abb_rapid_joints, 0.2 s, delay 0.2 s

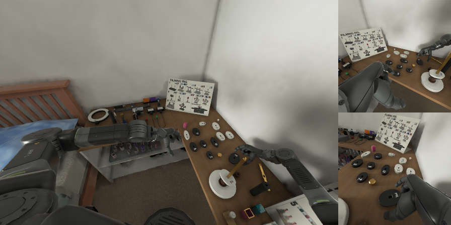R joints 34 39 -34 53 93 -54 -33, 523 -319 815, -16 41 -90, 94 35 0, 53, tips 15 0 124, 15 93 126, 6 44 74, -10 40 66, -21 39 59. L joints 52 55 -71 127 47 -47 73, 377 68 1003, -13 -53 -84, -97 24 0, 54, tips 15 0 124, 15 -93 125, 6 -44 74, -10 -41 66, -21 -39 60. Torso joints 395. Base. Head 15 42. Camera 72 21 1495, 72 20 -66, 26 -97 0
T_ROB_R: MoveAbsJ [34.3,39.4,-34.1,53.5,93.5,-54.3,-32.8], vmax, fine, tool0;
T_ROB_R: g_MoveTo 53.1;
T_ROB_R: Set_thumb [15.1,0.2,124.4];
T_ROB_R: Set_index [14.7,93.2,125.6];
T_ROB_R: Set_middle [6.4,43.5,74.0];
T_ROB_R: Set_ring [-10.0,40.2,65.9];
T_ROB_R: Set_little [-21.3,38.9,59.5];
T_ROB_L: MoveAbsJ [51.8,55.5,-71.1,127.4,46.5,-46.7,72.9], vmax, fine, tool0;
T_ROB_L: g_MoveTo 53.5;
T_ROB_L: Set_thumb [14.7,0.0,124.5];
T_ROB_L: Set_index [15.2,-93.5,125.3];
T_ROB_L: Set_middle [6.3,-43.6,74.1];
T_ROB_L: Set_ring [-9.7,-40.5,65.7];
T_ROB_L: Set_little [-21.4,-38.7,59.9];
Set_torso [395.0];
Set_base [0.0,0.0,0.0];
Set_head [15.1,41.5];

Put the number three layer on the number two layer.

T_ROB_R: MoveAbsJ [35.6,33.5,-33.6,43.8,93.3,-51.6,-38.3], vmax, fine, tool0;
T_ROB_R: g_MoveTo 52.8;
T_ROB_R: Set_thumb [15.2,0.3,124.4];
T_ROB_R: Set_index [14.7,93.4,125.6];
T_ROB_R: Set_middle [6.4,43.5,73.6];
T_ROB_R: Set_ring [-10.1,40.8,65.6];
T_ROB_R: Set_little [-21.1,38.9,59.6];
T_ROB_L: MoveAbsJ [51.9,55.5,-71.1,127.3,46.6,-46.7,72.9], vmax, fine, tool0;
T_ROB_L: g_MoveTo 53.9;
T_ROB_L: Set_thumb [14.8,0.2,124.4];
T_ROB_L: Set_middle [6.4,-43.6,74.2];
T_ROB_L: Set_little [-21.2,-38.6,60.0];
Set_base [-0.1,-0.1,0.0];
Set_head [15.2,41.5];
